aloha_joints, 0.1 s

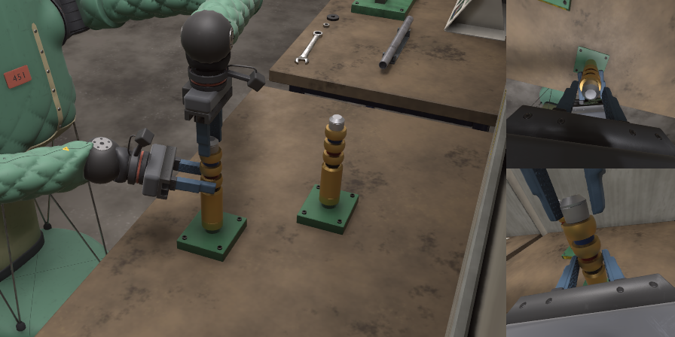R joints 102 62 -104 124 12 -33 85, 809 -193 143, 86 47 -18, 48 -88 0, 42. L joints 107 5 -87 72 105 -99 -101, 810 -192 228, 0 0 -100, 18 -98 0, 44. Torso joints 497. Camera 1404 -1092 914, -40 72 -57, 87 50 2
[1.875, 0.093, -1.516, 1.259, 1.828, -1.735, -1.765, 0.40, 1.788, 1.087, -1.822, 2.172, 0.216, -0.572, 1.485, 0.38, 0.497]

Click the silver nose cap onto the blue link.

[1.875, 0.093, -1.516, 1.259, 1.828, -1.735, -1.765, 0.40, 1.801, 1.085, -1.833, 2.171, 0.244, -0.574, 1.470, 0.29, 0.496]
